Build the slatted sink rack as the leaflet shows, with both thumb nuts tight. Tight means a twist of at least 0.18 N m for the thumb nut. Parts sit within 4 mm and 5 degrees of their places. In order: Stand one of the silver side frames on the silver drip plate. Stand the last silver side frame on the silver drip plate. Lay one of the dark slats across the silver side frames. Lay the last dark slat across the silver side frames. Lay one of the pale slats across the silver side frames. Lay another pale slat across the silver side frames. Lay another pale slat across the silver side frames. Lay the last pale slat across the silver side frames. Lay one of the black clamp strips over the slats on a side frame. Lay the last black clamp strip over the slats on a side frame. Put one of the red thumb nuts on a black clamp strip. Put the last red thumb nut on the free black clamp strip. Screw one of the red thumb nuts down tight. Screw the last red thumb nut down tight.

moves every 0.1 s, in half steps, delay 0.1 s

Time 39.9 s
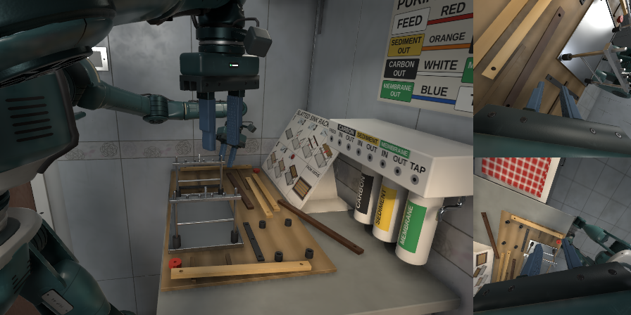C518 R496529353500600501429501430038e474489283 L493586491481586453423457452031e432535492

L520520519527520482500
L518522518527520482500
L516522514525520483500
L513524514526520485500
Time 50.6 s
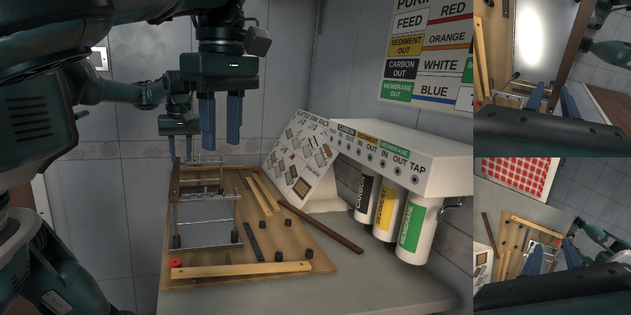C518 R496529353500600501429501430038e474489283 L466565442500600507403501476032e426526498

L611502508502474490500e552496475
L613506508502472490500e554500469
L611514508502472490500
L611520508502476490500
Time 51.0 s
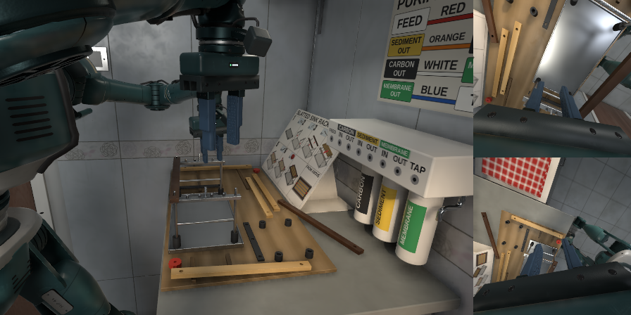C518 R496529353500600501429501430038e474489283 L491566444504600508410507457032e438526491

L608526507503482492500
L604534507502488495500
L602542508500494496500
L599550507
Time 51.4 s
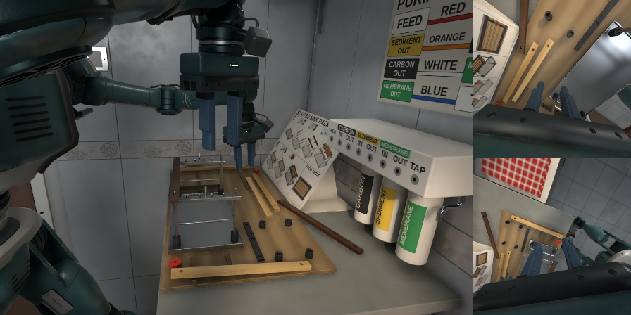C518 R496529353500600501429501430038e474489283 L511571445507599510416511447032e447527483

L594558506
L589564505
L578568504
L564566504
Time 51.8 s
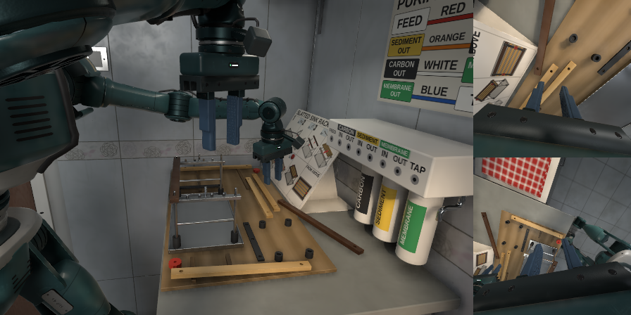C518 R496529353500600501429501430038e474489283 L534585447508599510417512446032e461531465

L546560504
L531548500500500500500
L515528499
L504508500
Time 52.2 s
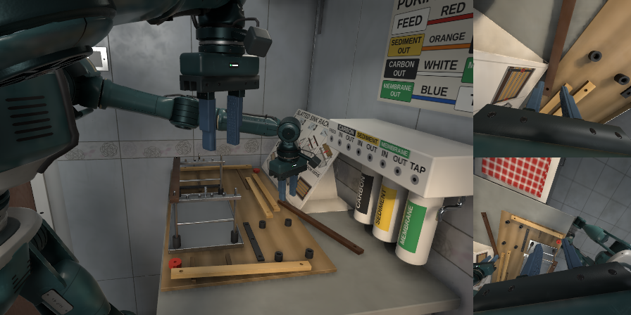C518 R496529353500600501429501430038e474489283 L543595447507599510417512446032e465532454

hold
hold
L500502500
L501506502
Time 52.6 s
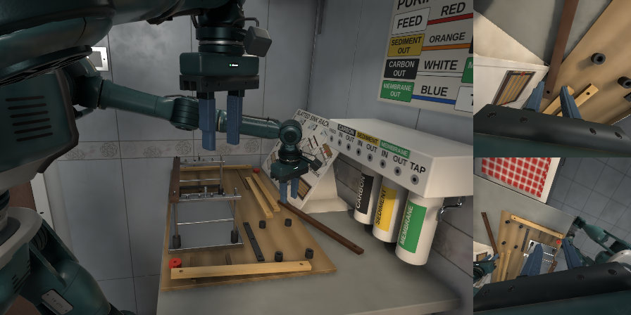C518 R496529354500600501429501430038e474489283 L544596447508599510417512446032e466532452

L501510506500502500500
L501510506
L500510504
L500510504502500499500
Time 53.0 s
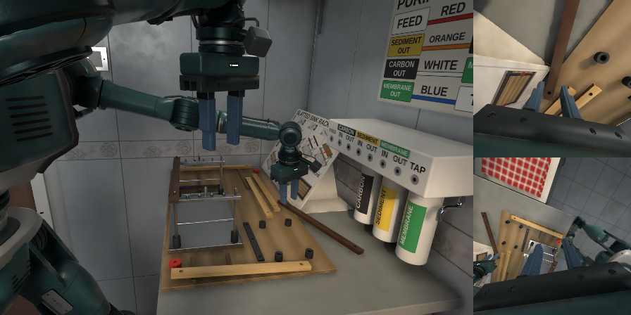C518 R496529353500600501429501430038e474489283 L544598448508599510416512447032e466533452

L500510504
L501510502
L503510501
L502508499
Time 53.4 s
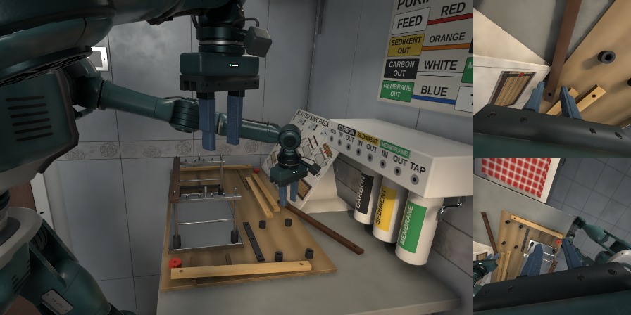C518 R496529353500600501429501430038e474489283 L544601449508599511416513447032e466533450

L500508500
L501510502
L501510502
L501510502
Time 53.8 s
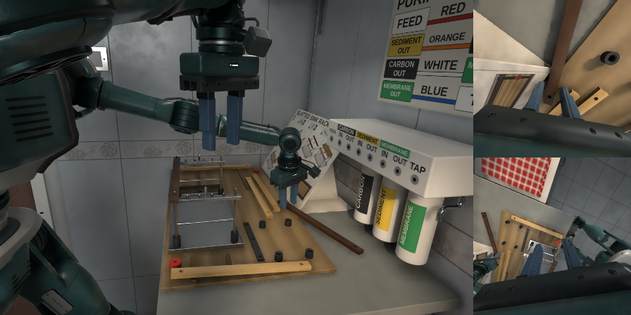C518 R496529353500600501429501430038e474489283 L544603449508599511416513447032e466534449

L500500500
hold
hold
hold
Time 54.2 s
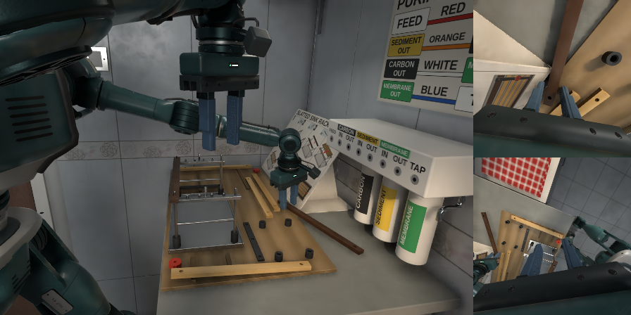C518 R496529353500600501429501430038e474489283 L544603450508599511416513447032e466534449

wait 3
L500496500
L499494498
hold
L500500500500500500468
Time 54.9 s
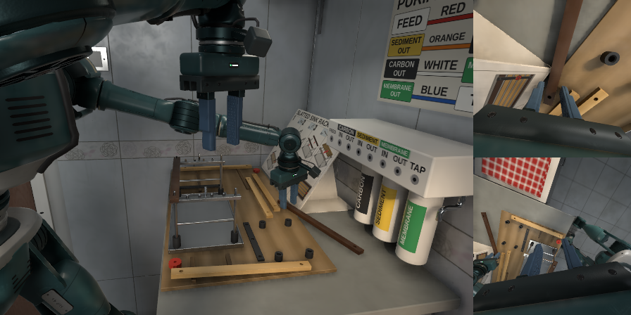C518 R496529353500600501429501430038e474489283 L544602449508599511416513447032e466534450

hold
hold
hold
hold
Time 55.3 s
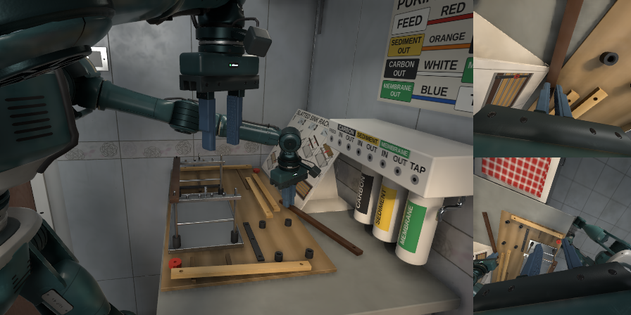C518 R496529353500600501429501430038e474489283 L544602449509599511416513447002e466534450

hold
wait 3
L499504503
L495504507
L488504512
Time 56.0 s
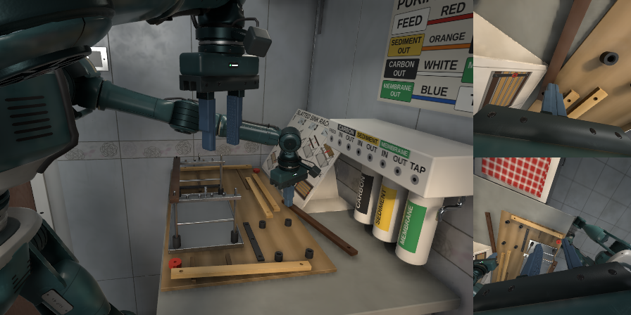C518 R496529353500600501429501430038e474489283 L544602449509599511416513447000e466534450

L483504515
L483504515
L483502515
L484502512
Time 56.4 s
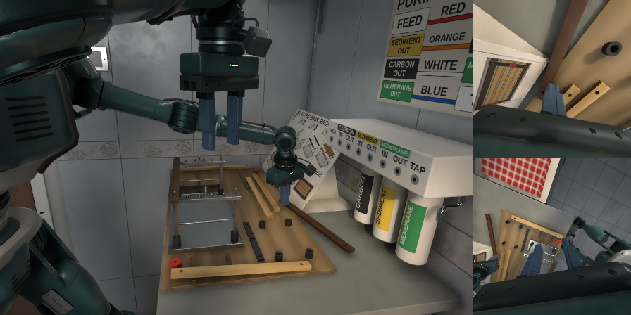C518 R496529353500600501429501430038e474489283 L541602452509599511416513447000e462536458

L490494507
L498486501498502501529
L510484488497508499500
L519490480495514498500
